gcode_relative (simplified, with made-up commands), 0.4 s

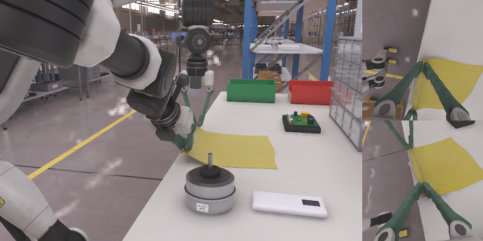R 479 133 847, 10 74 -67, 99 -14 0, 1. L 469 345 844, 0 0 -100, 100 7 0, 2. Camera 650 -627 1122, -22 94 -27, 97 23 -1

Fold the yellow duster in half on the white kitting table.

T1 G91 G1 X-14.0 Y0.1 Z56.6 A-1.7 B0.3 C0.8 S0.0
T2 G91 G1 X-0.1 Y0.5 Z56.9 A-0.2 B-0.2 C-3.6 S0.0
